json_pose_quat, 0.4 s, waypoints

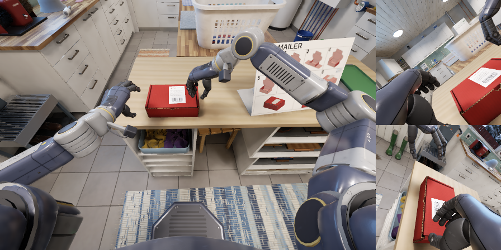R 518 -39 1052, 2 2 -100, 37 93 3, 22, tips 15 29 124, 21 65 125, 4 65 126, -12 65 122, -28 67 109. L 479 196 1052, 61 -11 -79, -78 14 -62, 78, tips 15 0 124, 21 -93 125, 4 -93 125, -13 -94 122, -27 -91 108. Base. Head 0 54. Camera 107 0 1426, 58 0 -81, 0 -100 0
{"right": {"position": [0.518, -0.039, 1.052], "rotation": [0.010, 0.188, 0.982, 0.012], "gripper": 0.022, "thumb": [0.015, 0.029, 0.124], "index": [0.021, 0.065, 0.125], "middle": [0.004, 0.065, 0.126], "ring": [-0.012, 0.065, 0.122], "little": [-0.028, 0.067, 0.109]}, "left": {"position": [0.479, 0.196, 1.052], "rotation": [0.208, -0.608, 0.724, -0.251], "gripper": 0.078, "thumb": [0.015, 0.000, 0.124], "index": [0.021, -0.093, 0.125], "middle": [0.004, -0.093, 0.125], "ring": [-0.013, -0.094, 0.122], "little": [-0.027, -0.091, 0.108]}, "base": [0.000, 0.000, 0.000], "head": [-0.001, 0.947]}

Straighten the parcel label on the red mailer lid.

{"right": {"position": [0.444, -0.178, 1.089], "rotation": [0.014, 0.337, 0.941, 0.030], "ring": [-0.013, 0.065, 0.122]}, "left": {"position": [0.479, 0.197, 1.052], "middle": [0.004, -0.094, 0.125], "little": [-0.027, -0.095, 0.107]}}
